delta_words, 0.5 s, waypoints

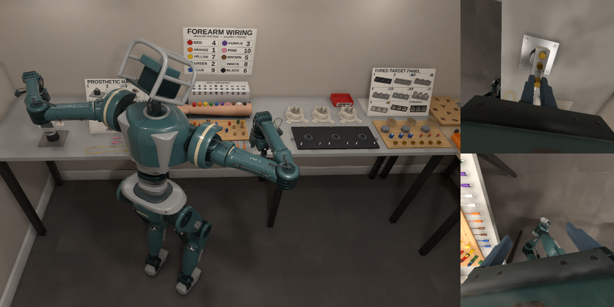R 194 1098 1106, 0 100 0, 30 0 -96, 110. L -880 1140 1377, 0 100 0, -7 0 100, 12. Base. Camera 2120, 4 71 71, 100 -6 0

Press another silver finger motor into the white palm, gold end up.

R right 0 L down 14 close 12 B500500500
